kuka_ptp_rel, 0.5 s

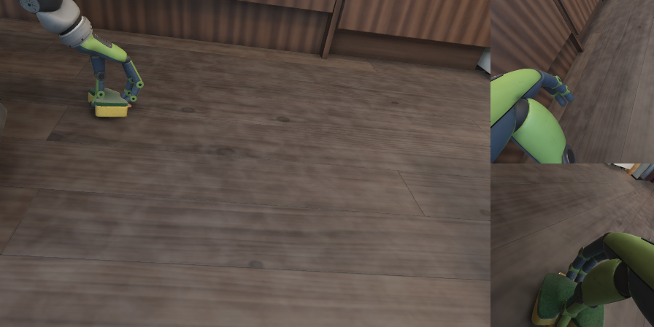R joints 3 112 14 72 40 -60 -34, 540 -13 21, 0 0 -100, 92 -40 0, 46, tips 13 8 146, 23 68 144, 6 70 144. L joints -21 79 -12 82 59 -21 -46, 713 1 280, 0 0 -100, -100 0 0, 118, tips 15 27 141, 23 -110 144, 6 -110 144. Torso joints 106. Camera 116 -732 452, 65 49 -58, 67 -73 13

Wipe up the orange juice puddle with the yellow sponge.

R: PTP_REL {A1 2.31, A2 -5.99, A3 -0.20, A4 5.74, A5 -0.46, A6 0.25, A7 -0.70}
R: GRIP(30.3)
R: SET_thumb({thumb_x -0.1, thumb_y -1.2, thumb_z 0.0})
R: SET_middle({middle_x 0.0, middle_y 1.2, middle_z 0.6})
L: PTP_REL {A1 -0.08, A2 -0.04, A3 -0.01, A4 0.03, A5 0.05, A6 -0.01, A7 -0.02}
